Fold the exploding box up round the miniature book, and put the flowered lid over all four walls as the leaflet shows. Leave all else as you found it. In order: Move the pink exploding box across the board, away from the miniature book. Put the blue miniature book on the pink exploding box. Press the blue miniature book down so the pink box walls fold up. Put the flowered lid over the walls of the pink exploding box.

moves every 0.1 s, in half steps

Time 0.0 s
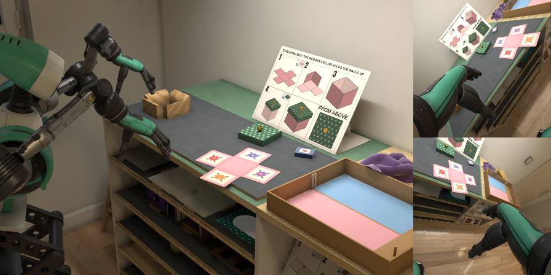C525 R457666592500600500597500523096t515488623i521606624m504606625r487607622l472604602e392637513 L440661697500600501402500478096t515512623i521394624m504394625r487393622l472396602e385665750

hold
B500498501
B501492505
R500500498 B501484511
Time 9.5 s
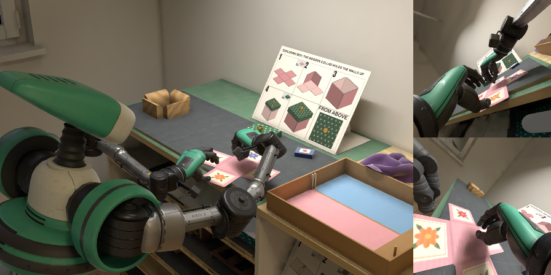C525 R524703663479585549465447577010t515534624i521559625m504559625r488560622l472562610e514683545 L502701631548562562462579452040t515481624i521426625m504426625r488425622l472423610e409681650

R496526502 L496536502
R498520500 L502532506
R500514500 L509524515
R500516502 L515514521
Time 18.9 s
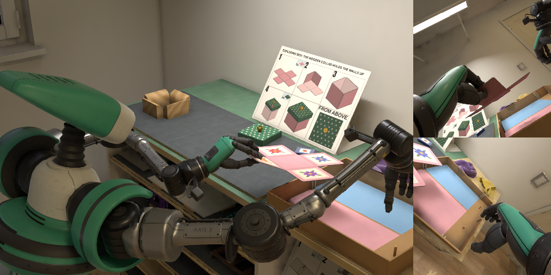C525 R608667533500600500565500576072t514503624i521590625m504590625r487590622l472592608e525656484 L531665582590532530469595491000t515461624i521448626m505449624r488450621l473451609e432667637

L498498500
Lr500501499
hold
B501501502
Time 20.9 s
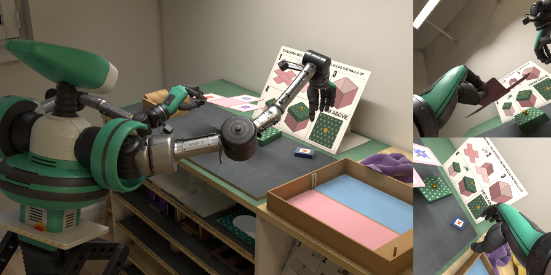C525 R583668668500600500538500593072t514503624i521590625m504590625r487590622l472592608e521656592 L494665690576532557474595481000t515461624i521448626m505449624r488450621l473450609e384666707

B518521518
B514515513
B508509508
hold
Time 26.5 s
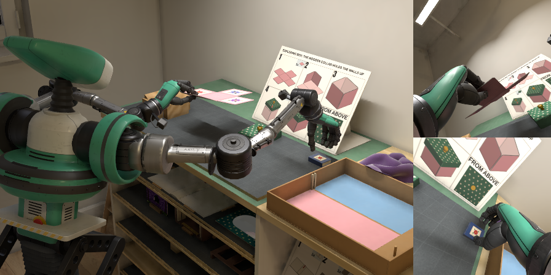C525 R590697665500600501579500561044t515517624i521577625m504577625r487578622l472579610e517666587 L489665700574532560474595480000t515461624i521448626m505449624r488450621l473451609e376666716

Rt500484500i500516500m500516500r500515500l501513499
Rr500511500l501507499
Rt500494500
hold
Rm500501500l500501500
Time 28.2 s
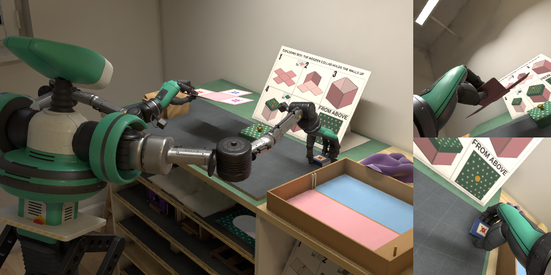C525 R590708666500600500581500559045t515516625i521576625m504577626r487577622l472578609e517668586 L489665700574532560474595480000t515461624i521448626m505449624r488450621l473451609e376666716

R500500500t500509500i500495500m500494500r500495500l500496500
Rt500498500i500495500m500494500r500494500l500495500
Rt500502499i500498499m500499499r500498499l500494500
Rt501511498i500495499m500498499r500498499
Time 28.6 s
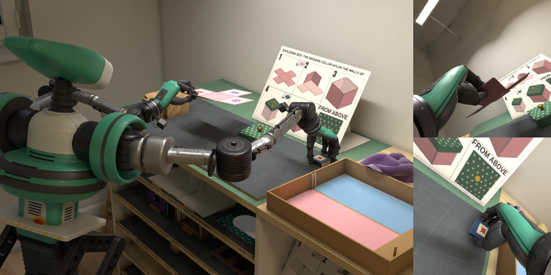C525 R590708666500600500581500559041t515516624i521572625m504572625r487572622l472570609e517668586 L489665700574532560474595480000t515461624i521448626m505449624r488450621l473451609e376666716

Rt501520496i500493499m500498499r500498499 Lt500488496l501501499
Rt501520496i499492498m500496499r500498500
Rt500519496i499489498m500494499l500499500
R498500500
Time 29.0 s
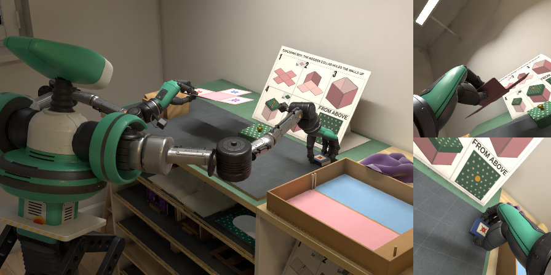C525 R590708666500600500581500559038t516519624i521572625m504572625r487573622l472569609e517668586 L489665700574532560474595480000t515461624i521448626m505449624r488450621l474452608e376666716

Rr501497499l500499500
hold
hold
hold
Lt501487496l500499500
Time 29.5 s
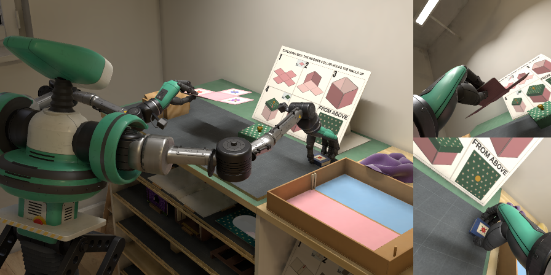C525 R590708666500600500581500559038t516519624i521572625m503572625r488572621l472568609e517668586 L489665700574532560474595480000t515461624i521448626m505449624r488450621l474452608e376666716

hold
hold
R494470500 Ll499499501
R488442501
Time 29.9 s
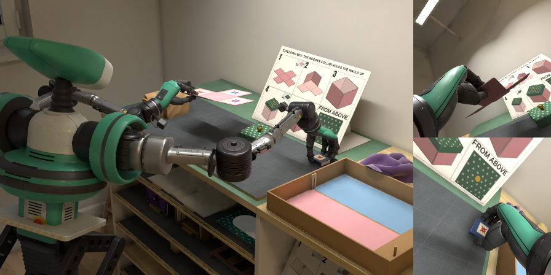C525 R589706666500600500581500559038t516519624i521572625m504572625r488572621l472568609e517667586 L489665700574532560474595480000t516461625i521448626m505449624r488450621l473450609e376667716

R480434501
R472440502
R460448505
R443458508500498500500
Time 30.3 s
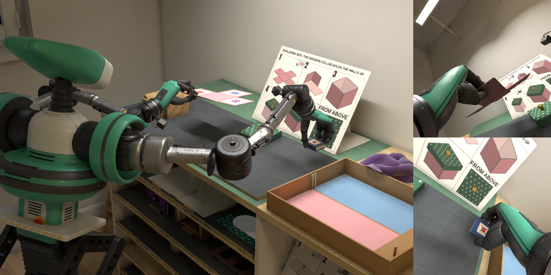C525 R583693667500600500581500559038t516519624i521572625m504571625r488572621l472568609e517666584 L489665700574532560474595480000t516461625i521448626m505449624r488450621l472450609e376666716

R427466507
R417472506500496502500
R413474506500496502500t499519496i500489498m501494498r500498500
R413472508500496502500
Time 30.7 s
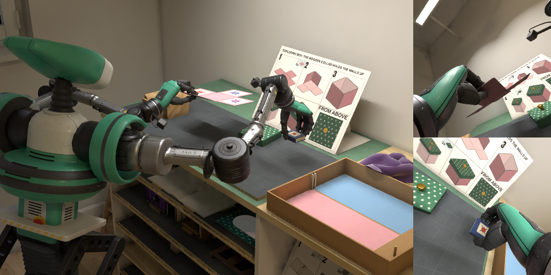C525 R566686668501600500579499561038t515519624i521572625m504571625r488572621l472568609e515665578 L489665700574532560474595480000t516461625i521448626m505449624r488450621l472450609e376666716

R413470508500496502500
R419472506500496502500
R448482504
hold
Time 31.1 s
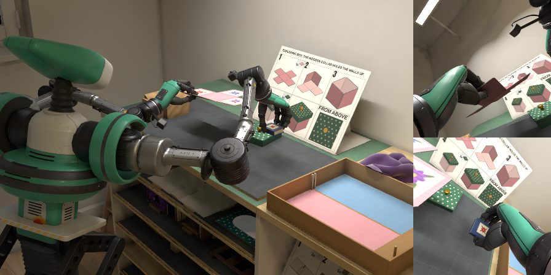C525 R550681669501600500578499563038t515519624i521572626m504572625r488573622l472568609e514664576 L488665700574532560474595480000t516461625i521448626m505449624r488450621l472450609e376666716

hold
hold
B501501500
B503506500
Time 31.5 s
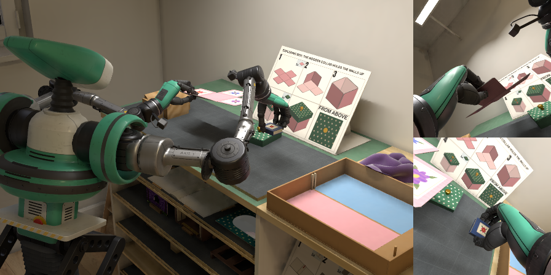C525 R550681669500600500578500563038t515519624i521572626m504572625r488573622l472568609e514664576 L489665700574532560474595480000t516461625i521448626m505449624r488450621l472450609e376666716

B506514500
R496498504 B511524500
Lt499487495l500501500 B516534499
B520542499
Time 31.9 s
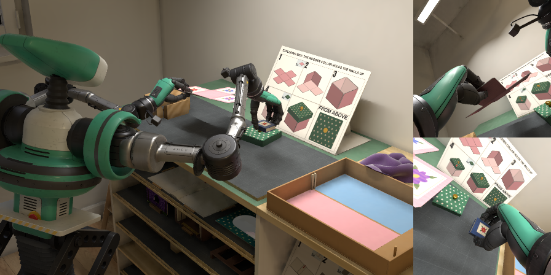C525 R543681677500600501578500563038t515519624i521572626m504572625r488573622l472568609e507664584 L482665708574532560474595481000t516461625i521448626m505449624r488450621l472450609e370666724

B523548499
B525554498
B527558498
B528559499
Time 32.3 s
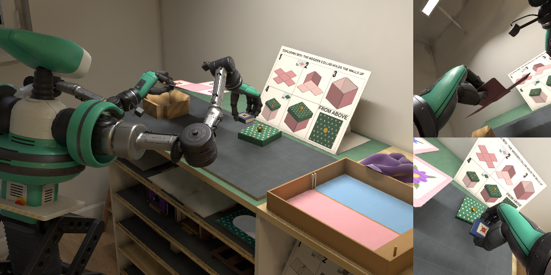C525 R528681697500600500578500562038t515519624i521572626m504572625r488573622l472568609e491664604 L466665727574532559474595481000t515461624i521448626m505449624r488450621l472450609e354667744

B528559499
B527558498
B525554498
B523549499
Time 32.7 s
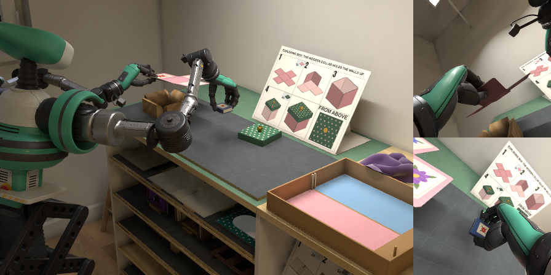C525 R510681718500600500578500562038t515519624i521572626m504572625r488573622l472568609e474664625 L449665749574532559474595481000t515461624i521448626m505449624r488450621l472450609e338666766

B520542499
B516533499
Rt501519496 B511524500
B506514500
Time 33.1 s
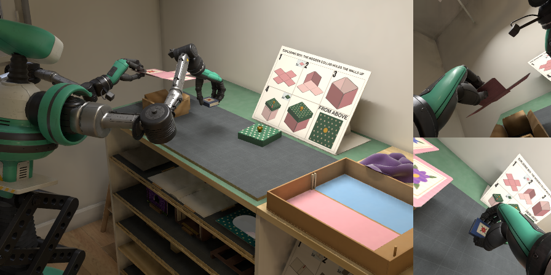C525 R500681731500600500579500562038t515519624i521572626m504572625r488573622l472568609e464664638 L439665762574532558474595480000t515461624i521448626m505449624r488450621l472450609e327666779

hold
hold
hold
hold
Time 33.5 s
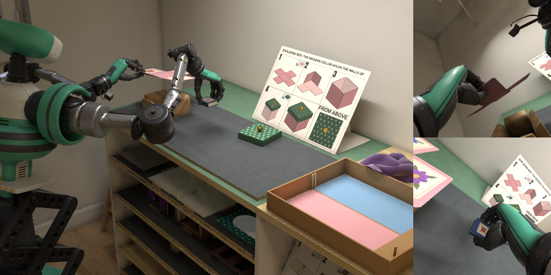C525 R500681731500600500579500562038t515519624i521572626m504572625r488573622l472568609e463664638 L439665762574532559474595481000t515461624i521448626m505449624r488450621l472450609e327666780

hold
hold
hold
L500526502504504502500
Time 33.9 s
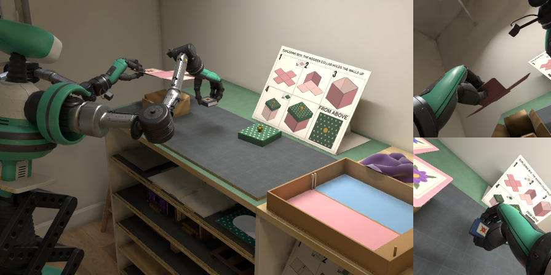C525 R500681732500600500579500562038t515519624i521572626m504572625r488573622l472568609e463664639 L439665763574532559474595481000t515461624i521448626m505449624r488450621l472450609e327666780

L498554506508508505500
L495564510508508505500t500488496r500502499l500501500e483518507
L495558510508506503500e488512505
L498552506504504502500e494516502
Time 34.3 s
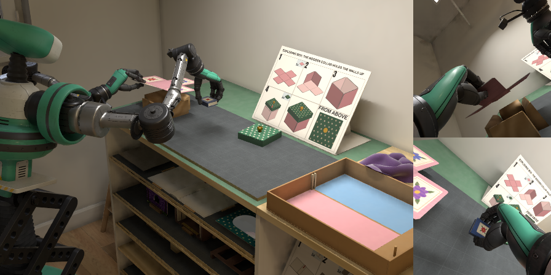C525 R500681732500600500579500562038t515519624i521572626m504572625r488573622l472568609e463664638 L438677764576531557471595488000t515461624i521448626m505449624r488450621l472451609e324670781

L498548502e498522500
L498542500e500520498
L500538500
L502530500
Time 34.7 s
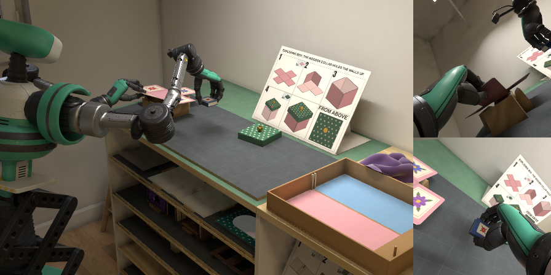C525 R500681731500600500579500562038t515519624i521572626m504572625r488573622l472568609e463664638 L438687765577532556470595488000t515461624i521448626m505449624r488451620l472451609e324675781

L502522500
L500510500
hold
L500500500
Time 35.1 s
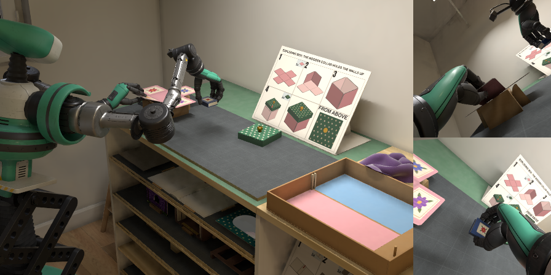C525 R500681731500600500579500562038t515519624i521572626m504572625r488573622l472568609e463664638 L438690765577532556470595488000t515461625i521448626m505449624r488451620l472451609e324677781

hold
Lt500490497i499507497m500502499
L498498498t500497499i500502499m500501499r500501500
Lt500501500i500499500m500499500r500499500l500499500
Lt500501500i500499500m500499500r500498500l500498500
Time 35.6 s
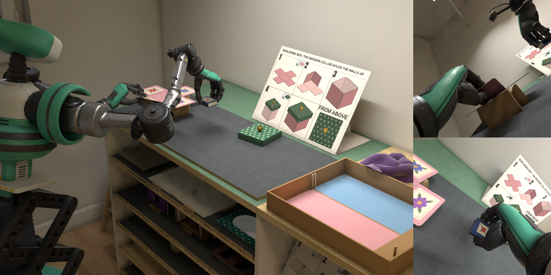C525 R500681731500600500579500562038t515519624i521572626m504572625r488573622l472568609e463664638 L438690765577532556470595488000t515463625i521447626m505448624r488450621l472451609e324677780

Lt500502500i500498500m500498500r500497500l500497500
L498500500t500502500i500498500m500497500r500497500l500497500
Lt500505500i500493500m500494500r500493500l499493500
Lt500510500i500487500m500488501r500491500l499483500
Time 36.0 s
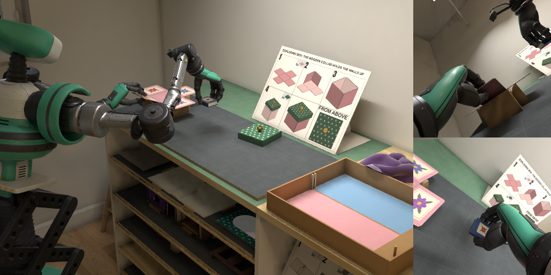C525 R500681731500600500579500562038t515519624i521572626m504572625r488573622l472568609e463664638 L438690765577532556470595488009t515467625i521442626m505443624r488444620l472444609e324677781

Lt500514500i500484500m500486501r500487501l500484500
Lt500515500i500484500m500485501r500485501l501481500
Lt500510499m499488500l500488500
Rt502519496i500489497r499497499 Lr500490500l500492500
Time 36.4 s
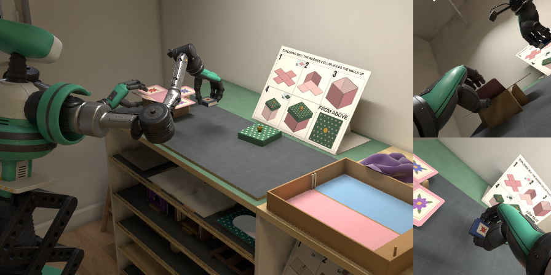C525 R500681731500600500579500562038t515519624i521572626m504571625r488573622l472568609e463664638 L438690765577532556470595488042t515482624i521424626m504425625r488428621l472423610e324677781

Lt500501500
hold
Lt500501500i500499499m500499500r500498500l500499500
hold
hold
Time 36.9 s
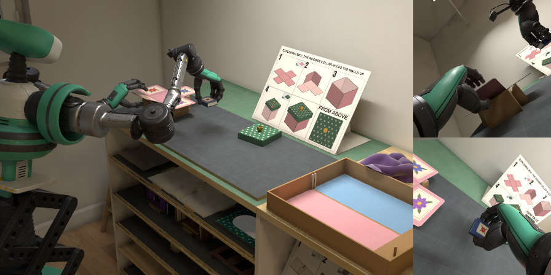C525 R500681731500600500579500562038t516519624i521571625m504571625r487572621l472568609e463664638 L438690765577532556470595488046t515484624i521423625m504423625r488422621l472421610e324677781

hold
R496500504 L498500498
R480500523t499519496m500495499r501499500 L492498493
R462500547 L483494487
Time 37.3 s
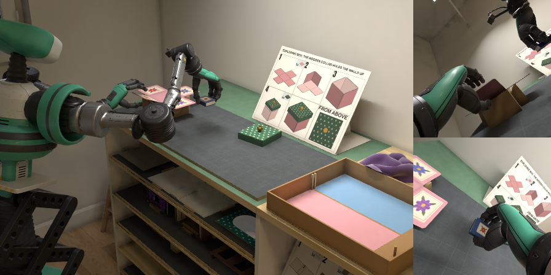C525 R497681735500600500579500562038t516519624i521571625m504571625r487572622l472568609e463664640 L437690763577532556470595488046t515484624i521423625m504423625r488422621l472421610e324677781

R447498566 L469488480e489490507
R441496574 L460486477t500501500i500498500m500498500r500498500l500498500e483486509
R438496578 L453484491498504504500
R436496580 L449480512495506508500t500503500i500497500m500497500r500497500l500497500
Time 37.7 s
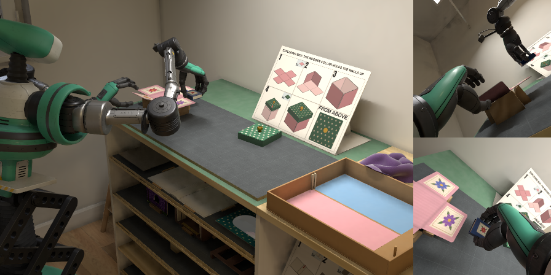C525 R484681751500600500579500562038t515519624i521571625m504572625r487573622l472568609e467665654 L428687760577534554468594487049t515485624i522421625m504421625r487421621l472419610e319674783

R436498582 L445482544493510514500t500505500i499495500m500495500r500496500l500495500e410464528
R438500582 L441482570489514517500t500503500i499498500m500498500r500498500l500498500e380448525
R438502580 L438480584487516519500t500507500i500494500m500494500r500494500l500494499e365446512
R440502576 L437478590485516519500t500502500i500498500m500498500r500498500l500498500e364450496
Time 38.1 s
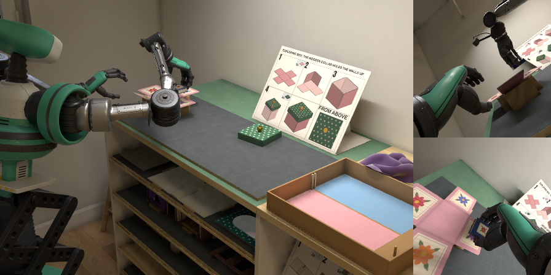C525 R470681769500600500579500562038t515519624i521571625m504572625r487573622l472568609e467665673 L415683775577548543455588484060t515491624i521416625m504416625r487415621l472413609e295665787

R445506568 L438480588484516521500t500507500i500493500m500493500r500493500l501497500e373456483
R452508559 L438480586484516521500t500502500i500498500m500498500r500498500l500499500e384464474
R460516551 L442482584484516521500t500507500i500494500m500494500r500494500l500495498e404464469
R469520542e487500537 L446482576487516519500t500509500i500492500m500492500r500492500l500492497e430462471
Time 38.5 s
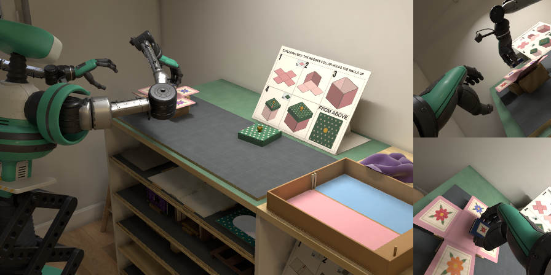C525 R460684781500600500579500562038t515519624i521571625m504572625r487573622l472568609e464665687 L401680793572563528440577480072t515496624i521410625m504410625r487410622l473411609e270657782

R484514523 L466484548491510511500l500493497
R496504506 Lt500504500l499494498
hold
hold
